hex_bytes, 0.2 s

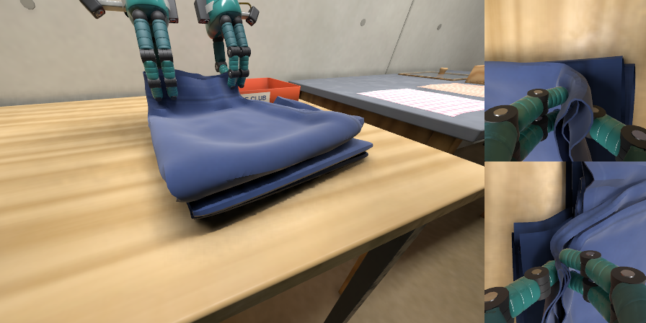R -16 55 394, 21 93 -31, 51 -38 -77, 0, tips 0 -10 145, 12 3 147, -12 5 147. L -127 58 314, 13 93 -35, -34 37 86, 0, tips 0 11 146, 12 -5 147, -12 -5 147. Base. Head -20 32. Camera 149, 0 53 85, 100 0 0

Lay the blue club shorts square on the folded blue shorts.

8037D3828800800800FFF80080080080080080080080080080782581E81A8087FDFFF800800800800800800800800800800800800800800
